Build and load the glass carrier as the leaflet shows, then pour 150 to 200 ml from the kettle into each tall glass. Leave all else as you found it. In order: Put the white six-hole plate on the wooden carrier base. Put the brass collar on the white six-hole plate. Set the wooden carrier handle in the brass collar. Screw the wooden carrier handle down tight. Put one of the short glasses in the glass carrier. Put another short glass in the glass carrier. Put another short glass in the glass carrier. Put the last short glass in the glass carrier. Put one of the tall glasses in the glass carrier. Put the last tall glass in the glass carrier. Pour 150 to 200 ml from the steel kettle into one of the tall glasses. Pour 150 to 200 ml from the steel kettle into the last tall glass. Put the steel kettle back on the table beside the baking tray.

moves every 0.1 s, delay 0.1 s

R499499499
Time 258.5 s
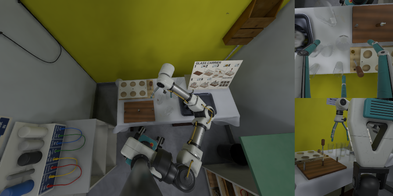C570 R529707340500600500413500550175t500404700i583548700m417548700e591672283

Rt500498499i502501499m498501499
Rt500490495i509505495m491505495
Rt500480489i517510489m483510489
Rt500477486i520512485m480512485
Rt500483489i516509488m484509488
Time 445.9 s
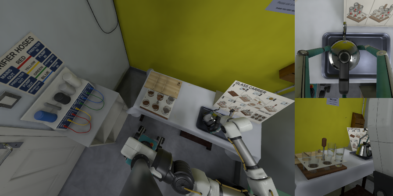C570 R644729286513595529559516421145t500445699i550529700m394564682e629653173

hold
hold
R498496499
R498498499
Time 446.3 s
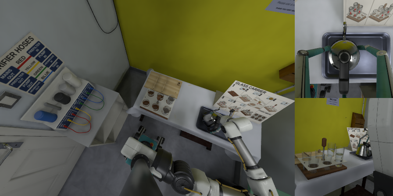C570 R644729286513595529558516420145t500445699i550529700m394564682e629653173

R498500499
R498501499
R498501499
R498501499
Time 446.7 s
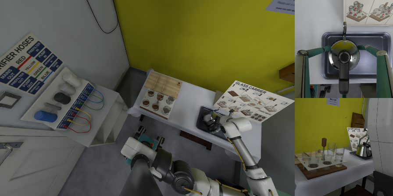C570 R644731286513595529558516420145t500445699i550529700m394564682e629654173

R498501499
R498502499
R498503500
R499495500i442466483m560463518
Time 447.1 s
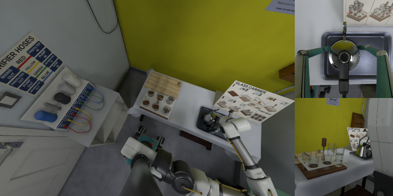C570 R645732286513595529558516420145t500444699i550529700m394564682e629654173

hold
hold
R498496499
hold
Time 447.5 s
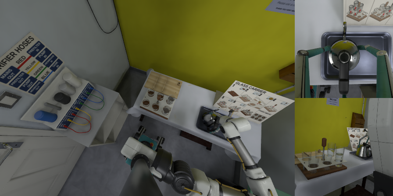C570 R645731286513595529558516420145t500444699i550529700m394564682e629654173

hold
R498497499
R499498499
hold
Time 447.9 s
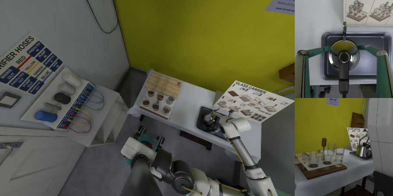C570 R645731286513595529558516420145t500444699i550529700m394564682e629654173

hold
R498501500t500536495i455474490m545472517
R498502499t500512499i484491499m514491508
R498502498t500499500i501500500m499500500
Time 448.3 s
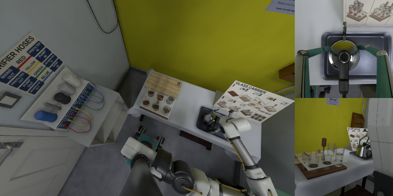C570 R645732286513595529558516420145t500444699i550529700m394564682e629654173

R497501497t500499500i501501500
R494495492t500499500i501501500
R491487486t500499500i501501500
R489470483t500495500i504503500
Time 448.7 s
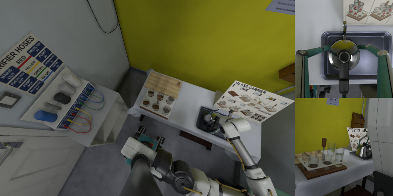C570 R644732285513595529558516420152t500440699i555531700m392564682e629655171

R489455481t500482500i514509500m500499500
R489446482t500473500i524515499m500498500
R491443481t500474501i524515499
R492441483t500476497i519511496
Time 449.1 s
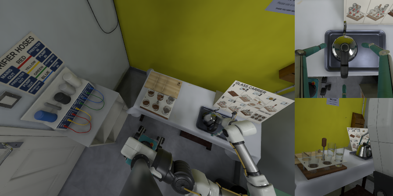C570 R642720280513595529558517420175t500422699i570540700m393563682e627656167

R492440485t500480494i514508494
R494444489t500482490i514508490
R495452491t500483489i515508488
R496466494t500483490i515508489
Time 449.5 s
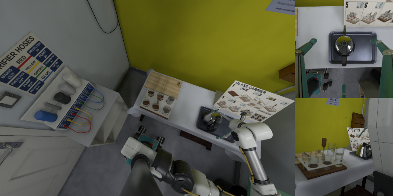C570 R639700275513595529558517420175t500389691i595555691m393562682e626654165

R497477496i510506493
R497487497
hold
hold
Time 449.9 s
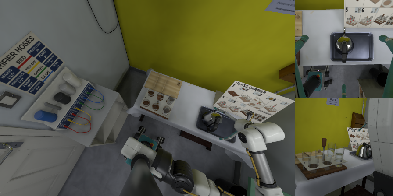C570 R639693273513595529558516420175t500375683i607562682m393562682e626653166

hold
hold
R499499500
hold
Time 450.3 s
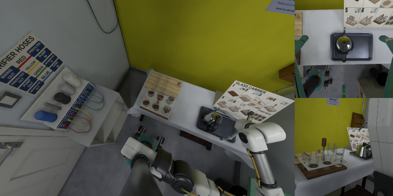C570 R639693273513595529558516420175t500375683i607562682m393562682e626653166

R499499501
R499499501
hold
hold
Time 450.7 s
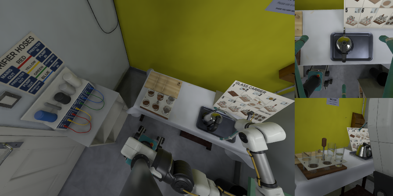C570 R639693273513595529558516420175t500375683i607562682m393562682e626653166

hold
hold
hold
hold
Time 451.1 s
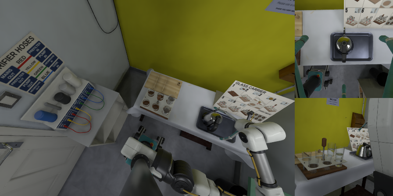C570 R639693274513595529558516420175t500375683i607562682m393562682e626653166

hold
hold
hold
hold
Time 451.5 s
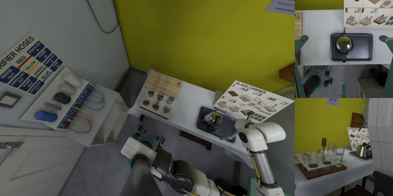C570 R639693274513595529558516420175t500375683i607562682m393562682e626653166

hold
hold
hold
hold
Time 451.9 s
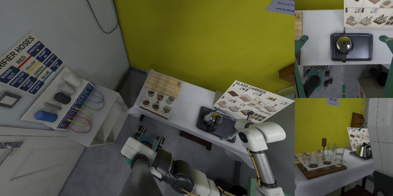C570 R639693274513595529558516420175t500375683i607562682m393562682e626653166

hold
hold
hold
hold
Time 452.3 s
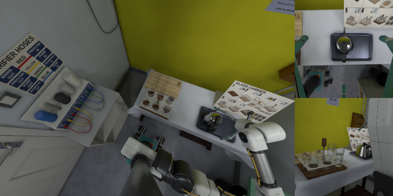C570 R639693274513595529558516420175t500375683i607562682m393562682e626653166

done
